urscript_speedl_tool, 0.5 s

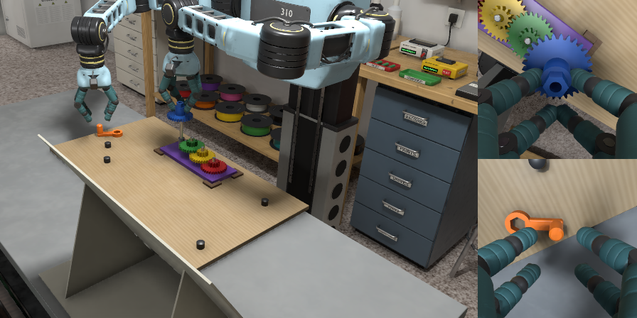R -351 534 1176, 0 100 0, -96 0 -27, 31, tips 19 -24 131, 19 24 131, -19 24 131, -19 -24 131. L -119 465 1101, 0 100 -1, -98 0 22, 17, tips 19 16 130, 19 -18 131, -19 -6 131, -19 5 131. Base. Camera 608, 2 49 87, 100 -4 0

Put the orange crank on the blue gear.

speedl(in_tool([0.001, 0.000, 0.000, 0.00, 0.00, 0.00]), a=5) # right
rq_move(185) # right
set_thumb([0.000, 0.000, 0.000]) # right
set_index([0.000, 0.000, 0.000]) # right
set_middle([0.000, 0.000, 0.000]) # right
set_ring([0.000, 0.000, 0.000]) # right
speedl(in_tool([-0.002, 0.000, 0.005, 0.00, 0.00, -0.05]), a=5) # left
rq_move(249) # left
set_thumb([0.000, 0.000, 0.000]) # left
set_index([0.000, 0.000, 0.000]) # left
set_middle([0.000, 0.000, 0.000]) # left
set_ring([0.000, 0.000, 0.000]) # left
set_base([0.000, 0.000, 0.000])
